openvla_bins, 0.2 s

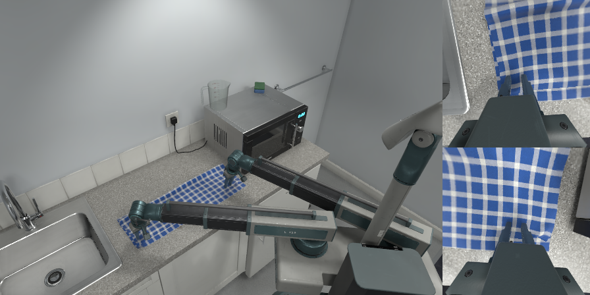R 36 205 1641, -15 64 75, 78 -39 49, 21. L -372 406 1384, -16 64 76, 78 -39 49, 22. Camera 2107, 0 -78 -62

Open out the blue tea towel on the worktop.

128 128 128 128 128 128 69 129 127 127 132 126 132 70
